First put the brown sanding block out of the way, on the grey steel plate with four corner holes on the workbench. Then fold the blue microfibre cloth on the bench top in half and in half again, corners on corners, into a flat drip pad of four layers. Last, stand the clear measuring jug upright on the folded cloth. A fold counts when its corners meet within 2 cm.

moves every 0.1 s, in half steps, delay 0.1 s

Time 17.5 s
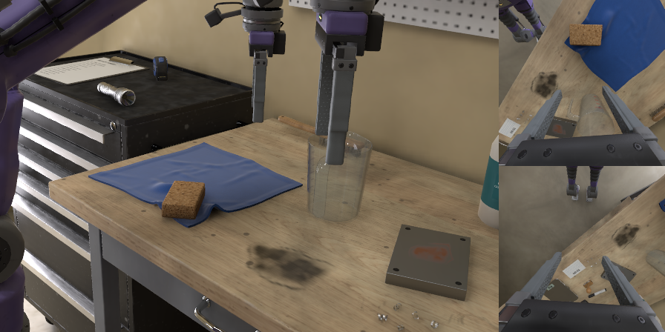C522 R522556408500600500498500600080e439530366 L504578509500600500498500600080e422525447

hold
R494504509502496498500 L491502504500502500500
R487512524503490496500 L478506510500506500495
R478520541505482493500 L466510516500510500500
R471526555510476492500 L459512521500512500496
R467530565510472490500 L453514523500514500500
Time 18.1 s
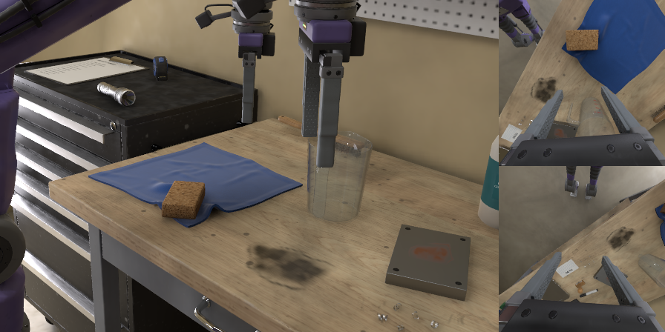C522 R517560416504600505485496599080e432527364 L498580512500600500505500600071e419524445

R466532571511470488500 L448516525500516500496
R463534572512468488500 L444516528500516500500
R462534572512468490500 L441516529500518500496
R461534574512468490500 L439518529500518500500
R461534574512468488500 L439518529502518502496
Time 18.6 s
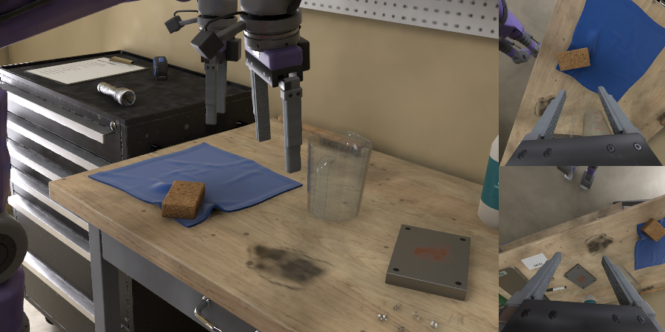C522 R507569436512598518456489589080e423525359 L482585520501600499521500598063e414523441

R462534572512468488500 L439518529502518502500
R462534572512468490500 L439518529500518500496
R461534574512468490500 L439518529500518500500
R461532574512468488500 L439518529500518502496
R462532572511468488500 L439516529500518502500
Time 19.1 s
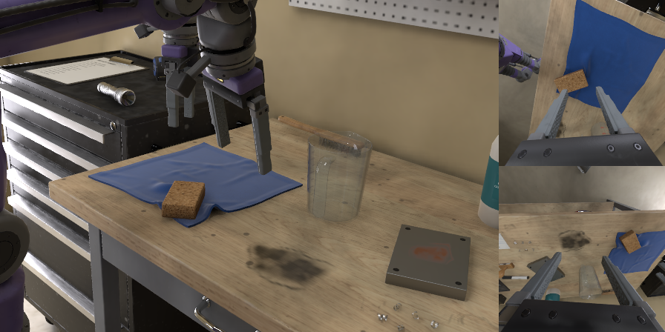C522 R497579456515593532430487570080e420524357 L466590528500600499537500593051e413523438

R460534572510468490500 L439518531502518500496
R459534574512468490500 L439518531502518500500
R459534574512468488500 L439518529500518500496
R460532572512468488500 L441518529500518502500
R460532572512468490500 L439518529500518502496
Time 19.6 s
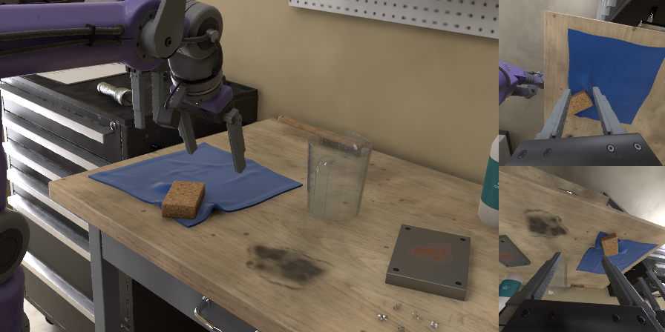C522 R486588476513588546411490544080e421524360 L449595536500600500553500585043e415524438

R459532574512468490500 L439518529500518500500
R459534574512468490500 L441516529502516500497
R460534572511468488500 L444516528502516502500
R460536570511468488500 L448516525500516502500
R467544565510474492500 L455514522500514500500
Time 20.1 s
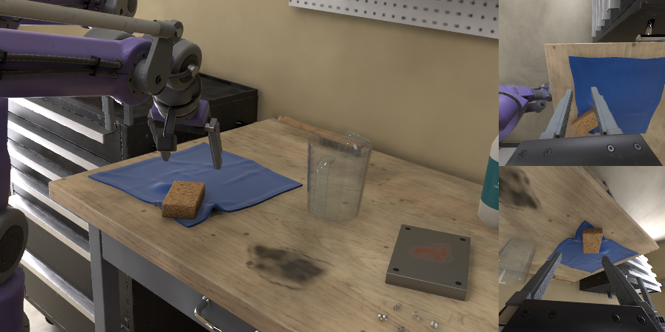C522 R475598496507581558401498515080e425526369 L433600544500600500566500575036e416524442

R476552561507482495500 L462510519500510500496
R487552548505490497500 L471508515500508500500
R495546536 L475508513500508500500
R500532520 L484506509
L493502503502502502500
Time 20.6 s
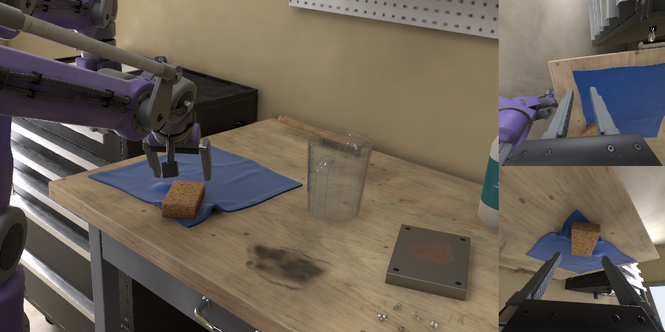C522 R472610508504579562400500506080e429530380 L425602548501600500572500570032e417524446

R500502500
L500498498500500500500
hold
hold
R500502500
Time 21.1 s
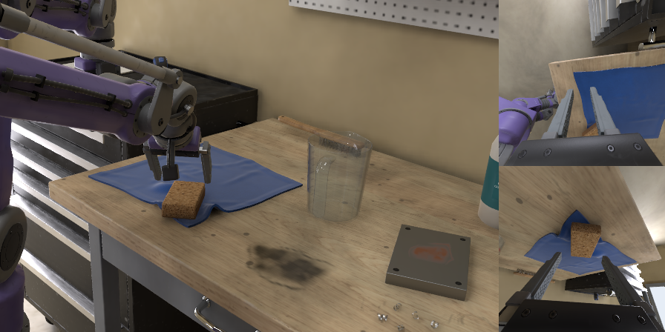C522 R472610509504579562400500506080e429530380 L425602548500600500572500570032e416524445

R500516500500502500500 L500500500
R498534502500504500500
R498544502500504500500
R496548501500504500500
R498542502
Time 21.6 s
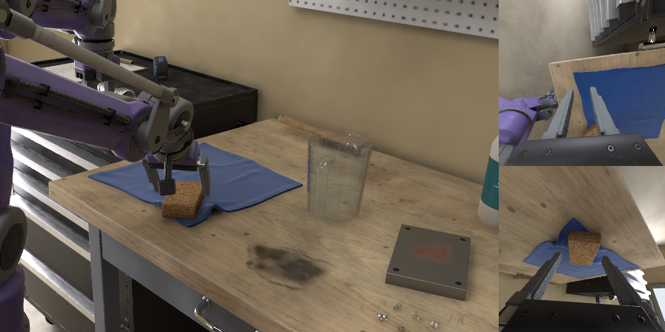C522 R471620509505579562400500509080e431532383 L425602548500600500572500570032e417524446

R498532502500502500500
R500518500
R500506500
hold
R500500500498500500493
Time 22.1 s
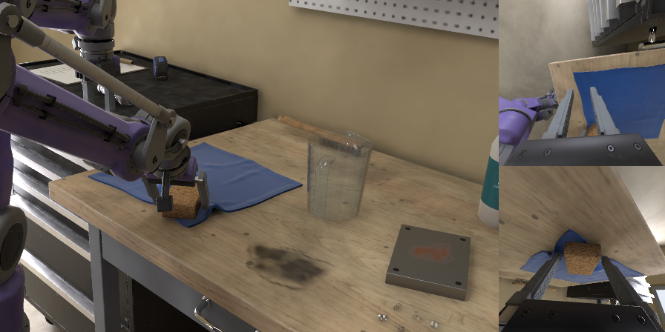C522 R471624509506579562400500510080e431533385 L425602548500600500572500570032e417524446

hold
hold
R500500500500500500493
hold
R500500498500500500493
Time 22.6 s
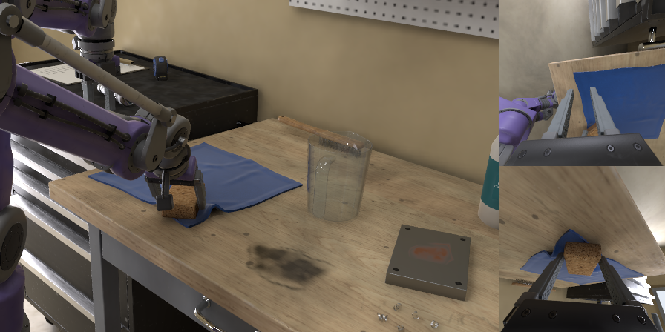C522 R471624509506579561400500510067e431533385 L425602548500600500572500570032e417524446

hold
R500500500500500500493
hold
R500500500500500500493
R498496500500500500504
R497474495
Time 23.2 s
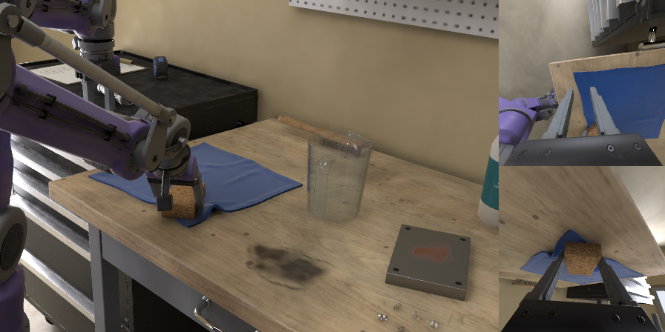C522 R471624509506579561400500510061e431532385 L425602548500600500572500570032e417524446

R496450491
R496442489
R496450491
R497470495
R500490498
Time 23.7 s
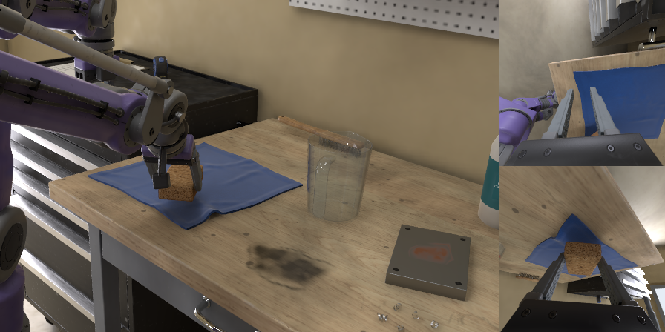C522 R470612507506579561400500510061e428529378 L425602548500600500572500570032e416524446

hold
hold
hold
R512500480502502500500
R525498456502504500500
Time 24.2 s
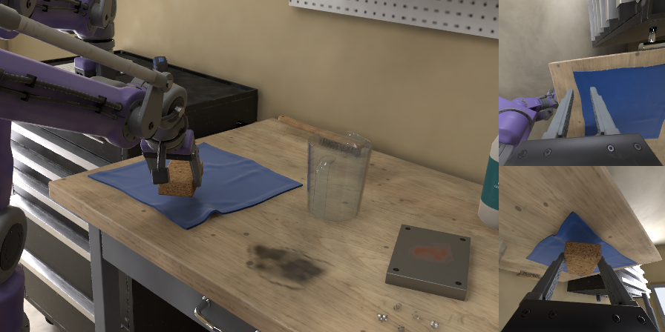C522 R471611505507579561401500510061e428529377 L425602548500600500572500570032e417524445

R535498434500504500500
R540498418498504500500
R545498413500506500500
R548498412500506500500
R550498410500506500500
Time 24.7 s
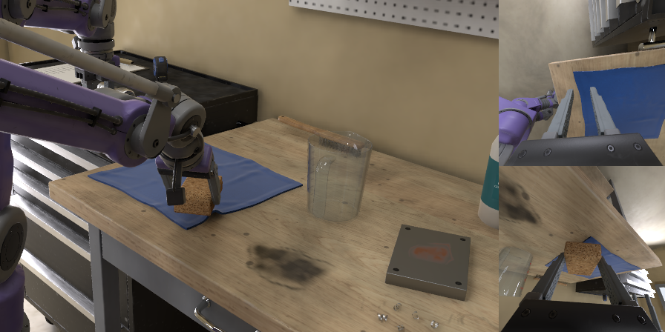C522 R482611483509579561401500515061e424525364 L425602548500600500572500570032e417524446

R552496410498506500500
R561498418498506500500
R571498430500508500500
R584498445500508500500
R594498459500506500500
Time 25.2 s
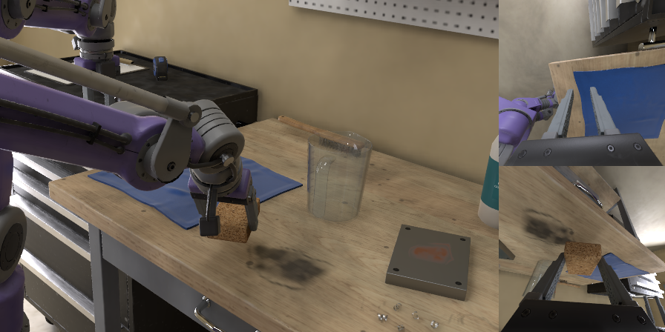C522 R500610462513579560402500521061e422524358 L425602548500600500572500570032e417524446

R600498479500506500500
R603498494498508500500
R603498506
R602498510500506498500
R602498512500508498500
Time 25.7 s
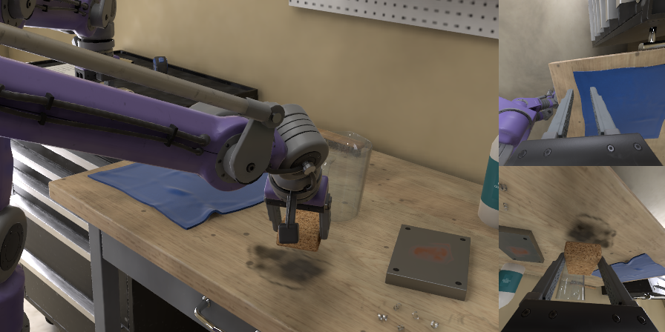C522 R531609461516579559404500527061e436530367 L425602548500600500572500570032e417524445

R602498512500506498500
R604498512500506498500
R603498514502506500500
R601498514502506500500
R602500512500506498500
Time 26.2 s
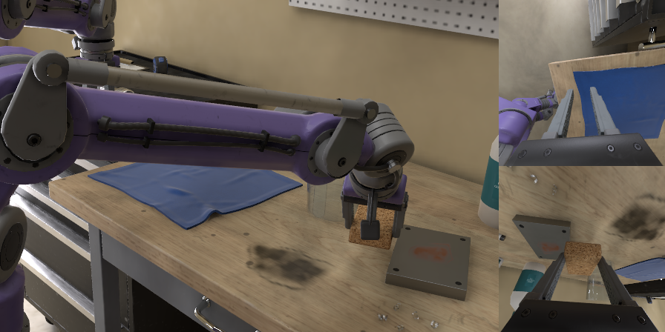C522 R556609464518579558405499531061e455542377 L425602548500600500572500570032e417524445

R600504511500508498500
R594512510
R562530508500504498500
R528546503
R508544502
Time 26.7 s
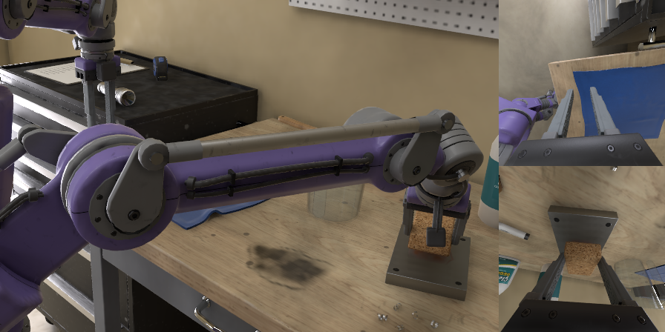C522 R576615466522579557406500535061e469559383 L425602548500600500572500570032e417524445

R502532500500500500519
R500518500
hold
hold
hold
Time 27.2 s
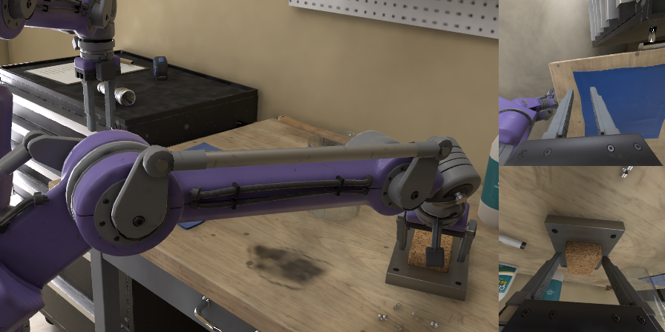C522 R576620466522579557406500535080e470560383 L425602548500600500572500570032e417524446

R500500500
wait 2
R499472496 L500508500
R493444493500500500497 L498518500
R472442499496494499500 L498522502
R449454510490486498495 L498522502
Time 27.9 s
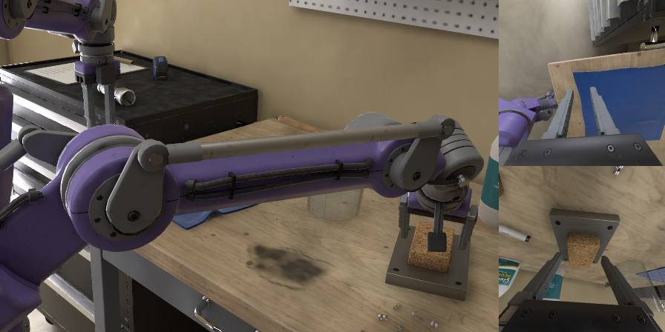C522 R573611465521580557406501533077e468557383 L425605548500600500572500570032e417524446

R424478524486476497500 L498520502
R406500533482470497494 L498520500
R397508535480468496500 L498524500
R397508535480468496495 L498526502
R397510535480468496500 L498528502
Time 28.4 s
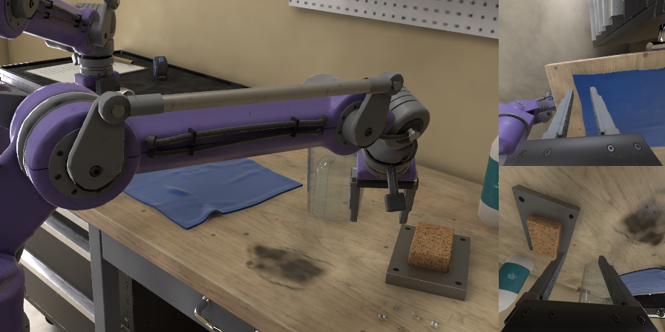C522 R546610474509588546400508504061e457547384 L424612548500600500572500570032e417524448

R400510533480470496495 L498530502
R400508533478470496500 L498530500
R400508533478468496495 L498528500
R400508533480468496500 L498526502
R400508533480468498494 L500522502
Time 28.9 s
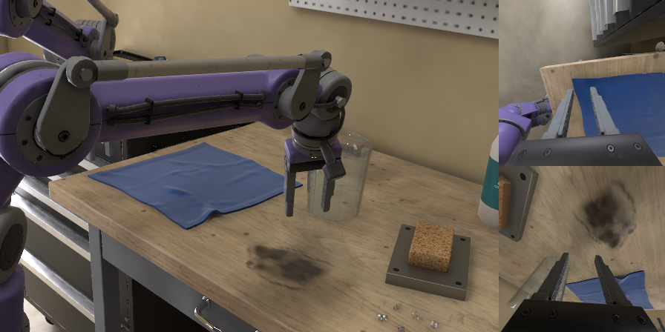C522 R521612483502595531404510476051e448542388 L424619548500600500572500570032e417524451

R400508533480468498500 L500520500
R400508533480468496495 L500518500
R400508533480468496500 L500516500
R402508534480470496495 L500516500
R404508532478470496500 L500516500
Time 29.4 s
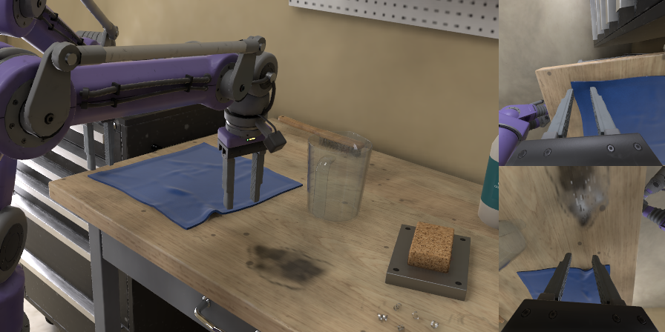C522 R493614492499599513416506447035e441542395 L424624548500600500572500570032e417525453

R409510529480470496497 L500514500
R424524526484474497500 L500512500
R443540519488482498500 L500508500
R469548510494492501500 L500508500
R491550502 L500508500
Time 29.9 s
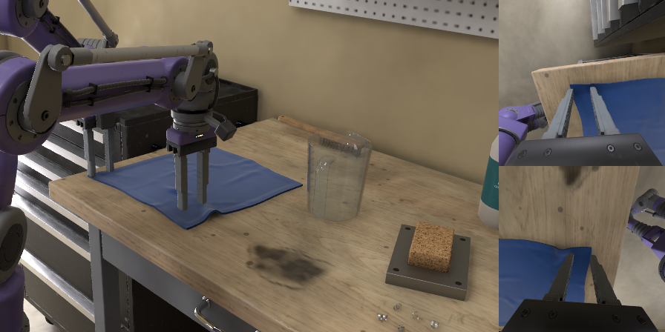C522 R475622499501600500428500431032e436545403 L424627548500600500572500570032e418525455

R500542498 L502508498
R500530500 L502508498
R500516500
L500504500
hold
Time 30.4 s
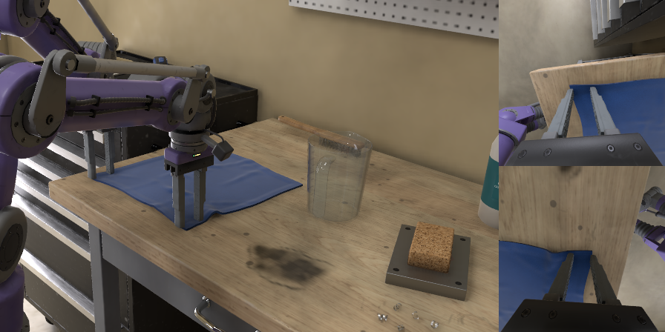C522 R475628498500600500428500431032e437546404 L424628548500600500572500570032e418525456

hold
L500506500
R502506502500500500490 L500506500500500500490
R502506502500500500490 L502506502500500500490
R504506503498500500490 L502506502500500500490
R503506505498500500491 L503506505
R505506505500500500490 L503506505498500502492
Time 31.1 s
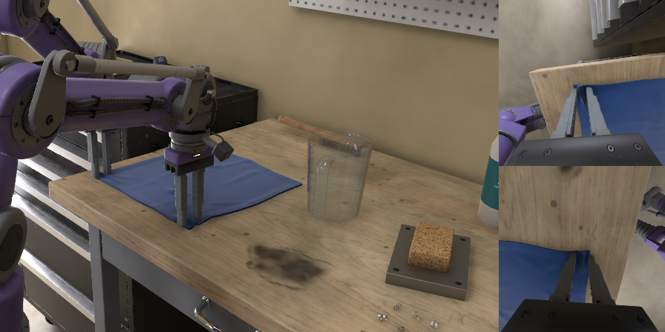C522 R476628499501600500428500431021e437546405 L424628548500600501572499570017e418525456

R505506505500500500490 L503506505
R504506503500500502494 L503506505500500500495
R505506505500500500494 L503506505
L503506505
hold
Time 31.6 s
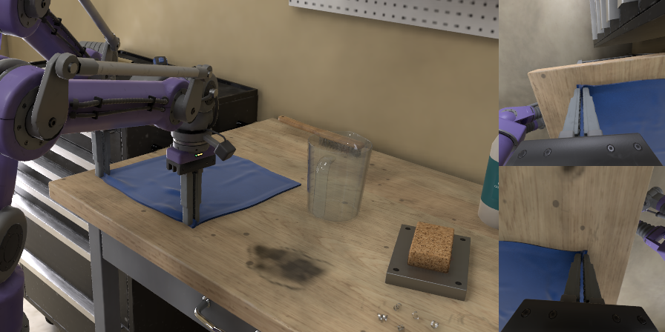C522 R476628499500600500428500430004e437547405 L425628549500600500572500570004e418525457

L504506503
R504506503500500500490
R503504505 L504504503
R510492510502500498500 L508492510
R515476515505500495500 L515476517
